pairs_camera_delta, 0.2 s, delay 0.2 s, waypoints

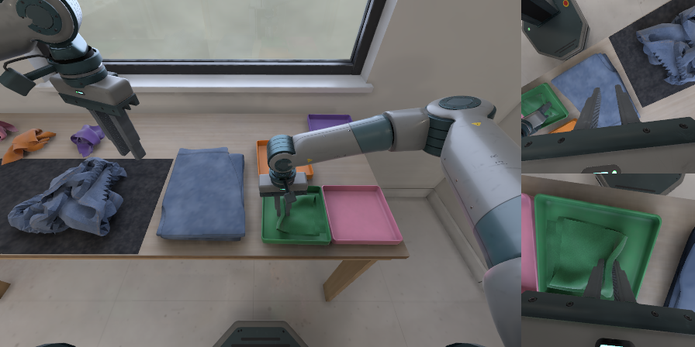R 73 123 703, 9 66 75, -100 6 7, 18. L -290 -51 485, 0 66 75, -94 -26 22, 30. Base. Head 0 49. Camera 630, 0 -66 -75

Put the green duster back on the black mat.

R: position x=+4 y=+0 z=+0 rotation rx=+0.1 ry=+0.1 rz=+0.0 grip=-5 | L: position x=+0 y=+0 z=+0 rotation rx=+0.0 ry=-0.1 rz=+0.1 | base forward=+0 left=+0 turn_left=+0.0
